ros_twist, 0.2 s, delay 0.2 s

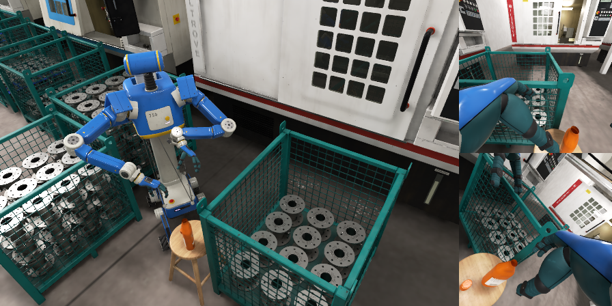R 545 -150 865, 13 13 -98, 59 79 18, 72, tips 15 4 125, 24 90 126, 6 90 125. L 468 47 917, 51 -41 -76, -63 -78 0, 96, tips 15 12 123, 21 -106 124, 4 -106 125. Base. Camera 1862 -199 2148, -73 27 -63, 39 92 -6

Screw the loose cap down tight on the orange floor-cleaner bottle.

right_twist: {linear: {x: -0.031, y: 0.104, z: -0.086}, angular: {x: -0.26, y: 0.14, z: 0.66}}
right_gripper: {position: 0.072}
right_thumb: {thumb_x: 0.000, thumb_y: 0.000, thumb_z: 0.000}
right_index: {index_x: 0.000, index_y: 0.000, index_z: 0.000}
right_middle: {middle_x: 0.000, middle_y: 0.000, middle_z: 0.000}
left_twist: {linear: {x: 0.067, y: 0.063, z: -0.069}, angular: {x: -0.20, y: -0.33, z: 0.37}}
left_gripper: {position: 0.096}
left_thumb: {thumb_x: 0.000, thumb_y: 0.000, thumb_z: 0.000}
left_index: {index_x: 0.000, index_y: 0.000, index_z: 0.000}
left_middle: {middle_x: 0.000, middle_y: 0.000, middle_z: 0.000}
cmd_vel: {linear: {x: 0.000, y: 0.000}, angular: {z: 0.00}}
